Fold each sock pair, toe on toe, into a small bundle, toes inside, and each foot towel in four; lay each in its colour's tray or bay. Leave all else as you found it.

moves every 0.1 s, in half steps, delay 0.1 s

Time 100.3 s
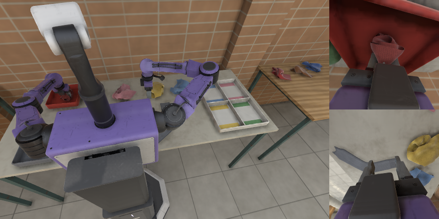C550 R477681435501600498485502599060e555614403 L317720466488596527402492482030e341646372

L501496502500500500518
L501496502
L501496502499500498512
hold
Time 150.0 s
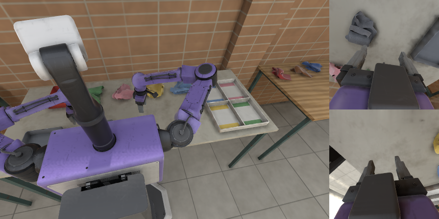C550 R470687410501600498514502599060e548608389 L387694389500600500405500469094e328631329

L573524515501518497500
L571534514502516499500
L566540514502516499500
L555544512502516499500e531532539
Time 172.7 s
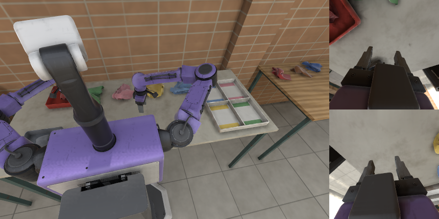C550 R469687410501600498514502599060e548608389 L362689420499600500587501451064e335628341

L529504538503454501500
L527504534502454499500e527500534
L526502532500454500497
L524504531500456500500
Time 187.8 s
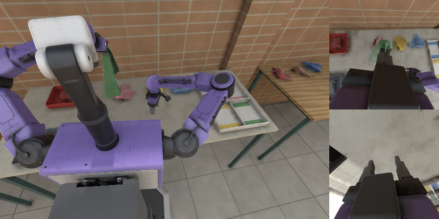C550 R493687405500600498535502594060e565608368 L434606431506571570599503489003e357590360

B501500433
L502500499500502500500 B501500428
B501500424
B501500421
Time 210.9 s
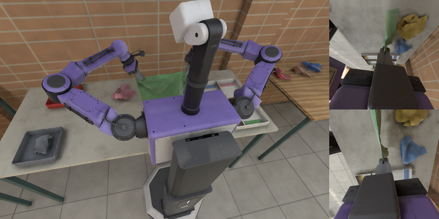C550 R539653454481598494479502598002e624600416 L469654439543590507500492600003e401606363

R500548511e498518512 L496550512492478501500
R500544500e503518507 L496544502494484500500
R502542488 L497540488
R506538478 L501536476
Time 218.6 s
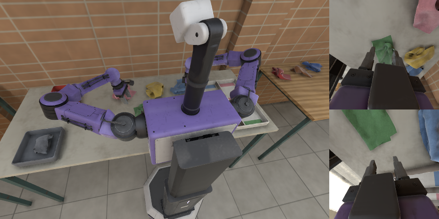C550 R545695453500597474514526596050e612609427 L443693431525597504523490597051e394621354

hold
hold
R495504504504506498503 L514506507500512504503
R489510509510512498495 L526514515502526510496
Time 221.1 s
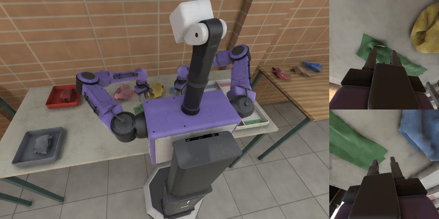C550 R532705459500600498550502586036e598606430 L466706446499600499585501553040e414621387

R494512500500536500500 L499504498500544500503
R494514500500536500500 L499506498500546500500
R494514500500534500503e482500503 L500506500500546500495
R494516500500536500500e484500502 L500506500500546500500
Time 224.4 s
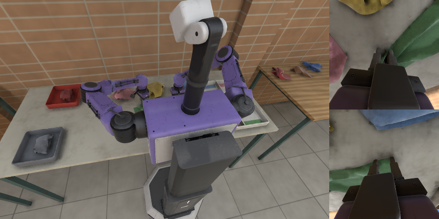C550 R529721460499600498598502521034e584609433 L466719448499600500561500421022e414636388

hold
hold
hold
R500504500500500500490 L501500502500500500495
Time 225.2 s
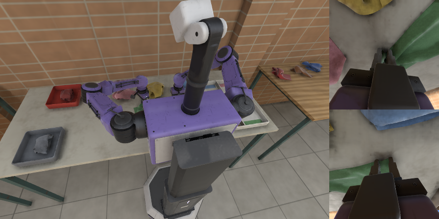C550 R529721460498600498598502521027e583609433 L466720448500600500561500421017e414636388

R497504499500500500490 L500500500500500500494
R497506499500500500495e498506501 L500500500500500500497
R497504497e500504500
R497504499500500500495e501508502 L500500500500500500495
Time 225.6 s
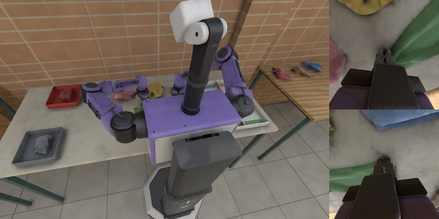C550 R528721460498600499598502521013e583609433 L466720448500600500561501421010e414636388

R497504499
R497504499500500500503
hold
hold
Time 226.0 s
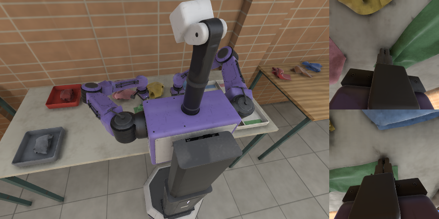C550 R528721460498600499598502521007e584610433 L466720448500600500561501421003e414636388

R497504499500500500495
hold
hold
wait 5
R500492496 L495488498500484500500
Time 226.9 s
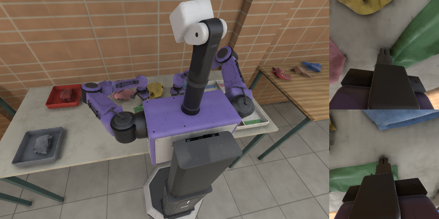C550 R528721460499600499598502521003e583610433 L466720448500600500561501421003e414636388

R501478493 L489476494500468500500
R501464491 L483464490500458500500
R501456487 L478460488500456500500e479474481
R502452484 L479458485500454500500e478476479
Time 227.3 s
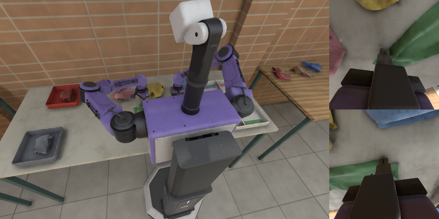C550 R528719459498600499598502521003e584607432 L464717447499600500572501431003e413634386

R504452483 L479460485500454500500e478478479
R508454482e510478492 L482462482500454500500e480474478
R510458477 L483464479498454501500e483476479
R509456475 L484462472498454501500
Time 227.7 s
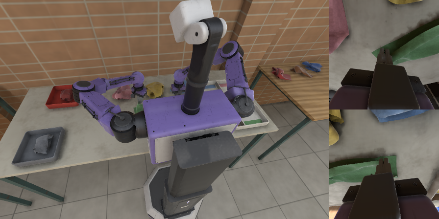C550 R528710456498600499598502521003e587601430 L460710444499600501588501453003e409629382

R508454471 L484458466500454500500
R509458468 L486458460500454500500
R509462464 L489458457500452500500
R510466461 L491464456498452501500
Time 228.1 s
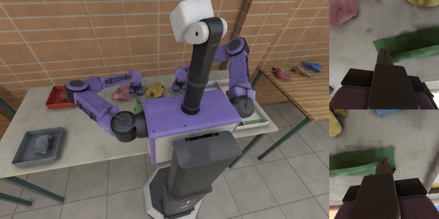C550 R530703451498600499598502521003e590595426 L458703438499600501598501480003e405624377

R509468459 L494470455498452501500e482482466
R508476462 L495478457498454501500e482488466
R506484463 L498486458498454501500e483492468
R507492465 L497494460500456500500
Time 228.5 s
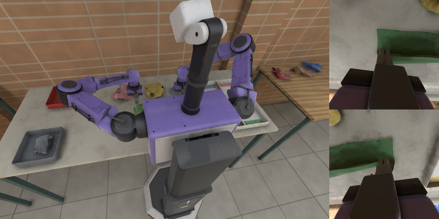C550 R531697444498600499598502521003e593589422 L457697431499600500600501509003e402620371

R508498462 L500500463500456500500
R507502460e503488492 L504506462498456501500
R507506458e500490494 L507508460498456501500
R506508456e497490493 L508510456500456500500
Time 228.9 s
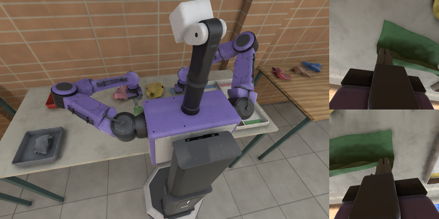C550 R533696438498600499598502521003e594587420 L456697424499600500593501536003e399619367

R508510456e497490493 L508510456500456500500
R510510455 L506510456499454498500
R510510457 L505510459499456498500
R510512461 L506512461500456500500
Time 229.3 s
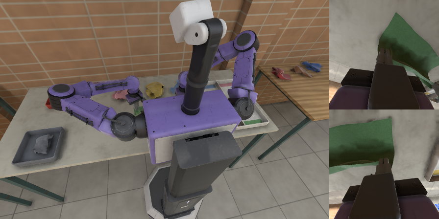C550 R534698430499600499598502521003e593585419 L458698416499600500580501560003e398619363

R510510466 L506512463498456501500
R508510471 L506510467498456501500e492506486
R505508476 L505506474500458500500
R503504486 L502504484500470500500
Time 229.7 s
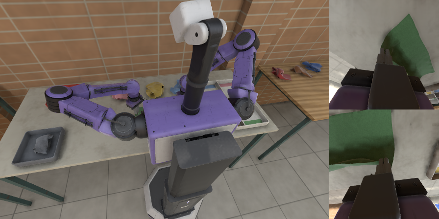C550 R536700424498600499598502521003e592583418 L459700409500600499561501579003e397619360

hold
R499500498
hold
hold
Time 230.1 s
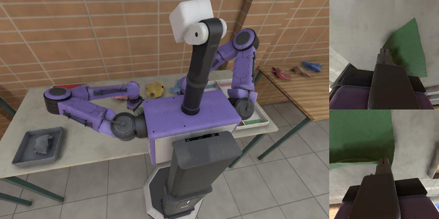C550 R536700422499600499598502521003e591582417 L459701407500600499550501586003e396620359

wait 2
R502498510 L496498510507500495500
R501498523e513510505 L493496520514502492500
R499496535e516514508 L489496531519504488500
R496496543e513516510 L488496533519504488500
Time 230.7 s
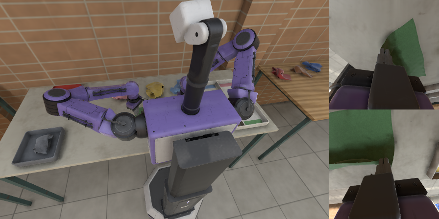C550 R536700423498600499598502521003e592583418 L459701409502600502551497586003e395620357

R495494545e509514511 L487496538519504488500
R494496548e506514510 L488498539519504488500
R495502550e503518514 L487504542523504486500
R495510552e499524518 L488510544524504486500
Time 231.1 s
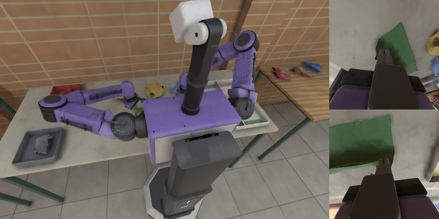C550 R535699431498600498598502521003e594586420 L457700415509599513552484584003e394623351

R492520555e492528523 L487518548524502486500
R490530556e485534526 L486526551524502486500
R490538554e480536525 L488532550524504486500
R490538549e481538523 L489534546526504485500
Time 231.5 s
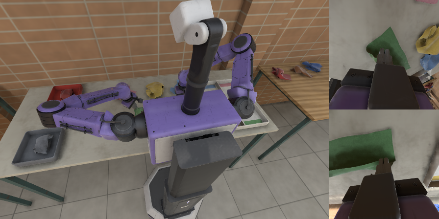C550 R534702440499600498598502521003e593591423 L455703424518595527552468579003e393626347

R491538542e483536522 L490534539523502486500
R496538536e486534519 L491534532521502487500
R496540532e484534519 L494536526518502491500
R497540529e485534517 L495540524518502491500
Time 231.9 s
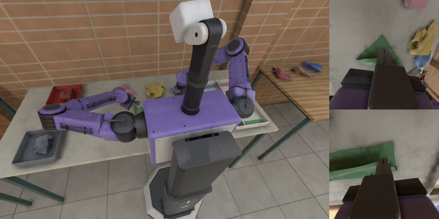C550 R532709448499600498598502521003e590597427 L453709431526588539550453573003e392630346

R495540526e485532515 L494538522516500491500
R497538525e486532514 L493538520515500489500
R498536520e487528512 L494532518517500489500
R501530517e491524510 L495528513516502491500
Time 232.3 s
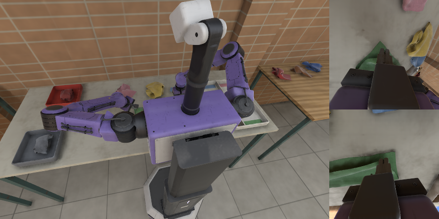C550 R531717454498600498598502521003e587605431 L452716436532582548547442567003e392633347

R502520510e493514505 L497516508510502494500
R502510504e497510503 L499508503506500498500
hold
hold
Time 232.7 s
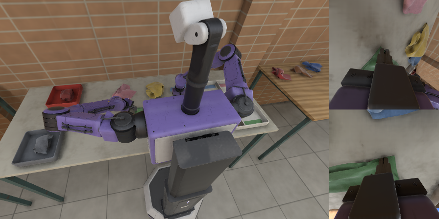C550 R531720455498600498598502521003e586607432 L451719437535577553545437563003e392634347

hold
R503502501 L496500502
R503504503500500500514 L495500504
R506502504500500500504 L494502507
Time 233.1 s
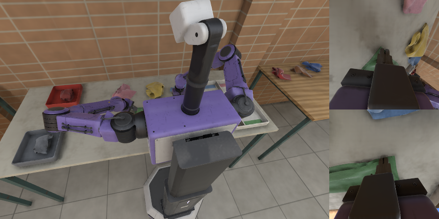C550 R531720455498600498598502521003e586607432 L451719437535577553545436563003e392634347

R507500501500500500493 L496502506500500500506
R509498501502500499507 L495502504
R511498500502500499509 L498500501500500500507
R511498500
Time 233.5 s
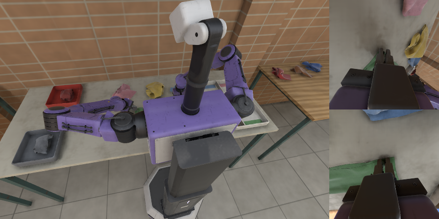C550 R532721456498600499598502521018e587607432 L450720438535577553545436563015e393634347

R512498502500500500508 L500500500500500500508
R512500502
R510500504500500500508 L499500498498502501504
R510502503 L496492495495504504500
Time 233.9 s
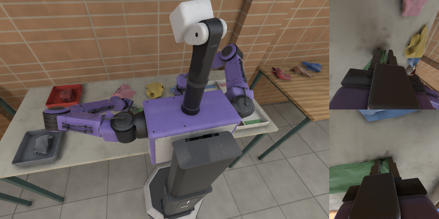C550 R534721456498600499598502521026e588606432 L450719438535577553545436563022e393634347

R508500503 L487482490493506509504
L481464484492506512500
R504496500500500500503 L476454478490508513504
R504486498 L475450476490508513500
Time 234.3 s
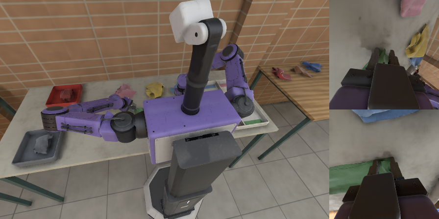C550 R535721457498600499598502521037e589606431 L448715436533581549550441564034e392632344

R504474498 L477454477490510513500
R504460498 L481464480489516515500
R506450498500500500503e523472486 L485472480489524515503
R507442497e528470484 L489478483487530516500
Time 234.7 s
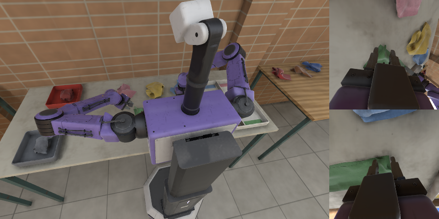C550 R536717457498600499598502521037e590604430 L444709433529585543558448563034e392630340

R509438496 L491482484487532516500
R511440495499496498500 L494484485487532516500
R518448492497492499500 L492486486487532516503
R529452490497490499500 L492488486487532516500
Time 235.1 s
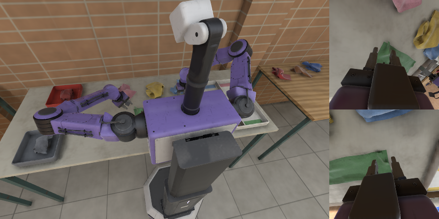C550 R538706456498600499598502521040e595598427 L442705430528591531573459555037e392628341

R541454490498490501505 L495488487487532516500
R551454492500488500500e561482470 L495490489487532516500
R553458491500488500500e563486470 L496490491487532516503
R553462491500488500500e561490469 L494492492487532516500
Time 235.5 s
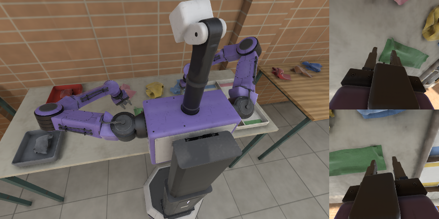C550 R544698454498600499596502527045e604593423 L441703427524595519586470542040e392626345

R553466491499488498500e556492468 L497492493487532516500
R546468492499490498500 L497496493487532516500
R540472492499490498503 L497496493486532514500
R526482494 L498498494491522510500
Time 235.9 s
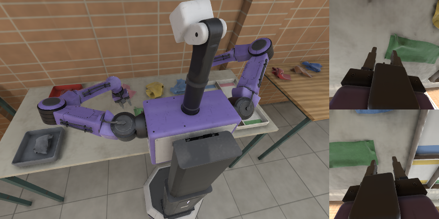C550 R553692453498600499594502534045e614592417 L440702426517598508595482526043e393624350

R512492497500496500496 L499498498496510506504
hold
L500500500500500500497
hold
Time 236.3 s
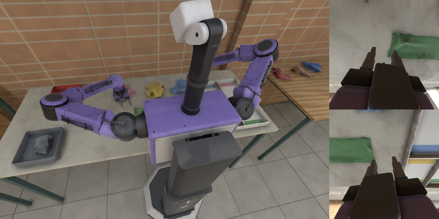C550 R556689452498600499593502537044e618591415 L440701426513599503598487517047e394622353

hold
hold
hold
L513510499500500504497
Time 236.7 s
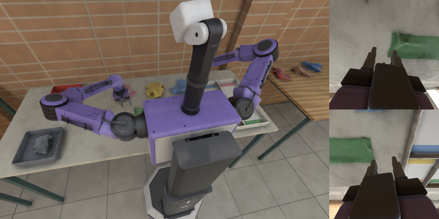C550 R556689452499600499593502537044e618591415 L440701426513599503598487517044e394623353

L528522499499500507504e507506527
L544534497497500510500e515506546
L550538497498500512497
L554540495498500512500
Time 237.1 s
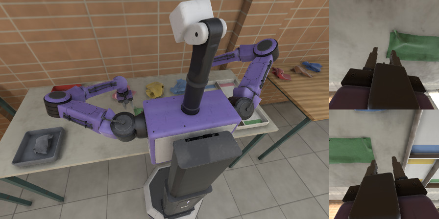C550 R556689452499600499593502537044e618591415 L445705425509600501598491517035e395623357

L552538494498500512497
L548534495498500512500
L540528499497500510500
L528518499499500507500
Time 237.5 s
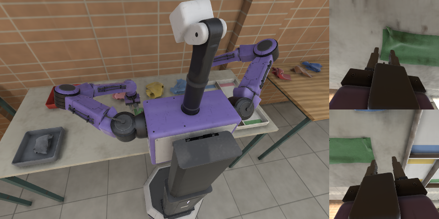C550 R556689452499600499593502537044e618591415 L454712425501600500598499517032e399622368

hold
hold
hold
L501512502
